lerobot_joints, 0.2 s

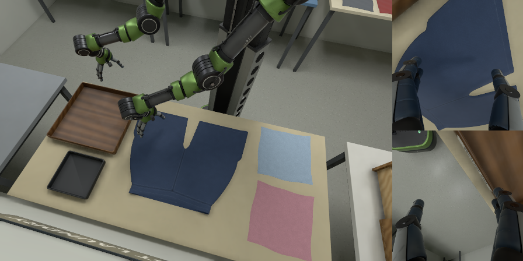R joints 30 22 59 -21 -115 -33, 451 -474 101, 0 0 -100, 100 0 0, 126, tips 0 -75 146, 12 74 147, -12 74 147. L joints -27 29 48 18 -112 28, 492 -22 101, 0 0 -100, -100 0 0, 126, tips 0 75 145, 12 -74 147, -12 -74 147. Torso joints 812. Base. Camera 693 484 1016, -34 -32 -88, -73 68 3
{"right_j1.pos": 29.9, "right_j2.pos": 21.8, "right_j3.pos": 58.7, "right_j4.pos": -20.7, "right_j5.pos": -115.0, "right_j6.pos": -32.9, "right_grip.pos": 100, "right_thumb_x.pos": 0.0, "right_thumb_y.pos": -74.8, "right_thumb_z.pos": 145.6, "right_index_x.pos": 11.5, "right_index_y.pos": 73.6, "right_index_z.pos": 146.7, "right_middle_x.pos": -11.5, "right_middle_y.pos": 73.6, "right_middle_z.pos": 146.7, "left_j1.pos": -26.8, "left_j2.pos": 28.6, "left_j3.pos": 47.8, "left_j4.pos": 18.2, "left_j5.pos": -112.1, "left_j6.pos": 28.3, "left_grip.pos": 100, "left_thumb_x.pos": 0.0, "left_thumb_y.pos": 75.2, "left_thumb_z.pos": 145.4, "left_index_x.pos": 11.5, "left_index_y.pos": -74.1, "left_index_z.pos": 146.5, "left_middle_x.pos": -11.5, "left_middle_y.pos": -74.1, "left_middle_z.pos": 146.5, "t1.pos": 812.4, "forward.pos": 0.0, "left.pos": 0.0, "turn_left.pos": 0.0}

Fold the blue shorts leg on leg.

{"right_j1.pos": 29.9, "right_j2.pos": 21.5, "right_j3.pos": 59.2, "right_j4.pos": -20.7, "right_j5.pos": -115.2, "right_j6.pos": -32.9, "right_grip.pos": 100, "right_thumb_x.pos": 0.0, "right_thumb_y.pos": -74.8, "right_thumb_z.pos": 145.6, "right_index_x.pos": 11.5, "right_index_y.pos": 73.6, "right_index_z.pos": 146.8, "right_middle_x.pos": -11.5, "right_middle_y.pos": 73.6, "right_middle_z.pos": 146.8, "left_j1.pos": -26.8, "left_j2.pos": 28.3, "left_j3.pos": 48.3, "left_j4.pos": 18.2, "left_j5.pos": -112.3, "left_j6.pos": 28.3, "left_grip.pos": 100, "left_thumb_x.pos": 0.0, "left_thumb_y.pos": 75.2, "left_thumb_z.pos": 145.4, "left_index_x.pos": 11.5, "left_index_y.pos": -74.1, "left_index_z.pos": 146.5, "left_middle_x.pos": -11.5, "left_middle_y.pos": -74.1, "left_middle_z.pos": 146.5, "t1.pos": 812.4, "forward.pos": 37.3, "left.pos": -16.7, "turn_left.pos": 0.0}
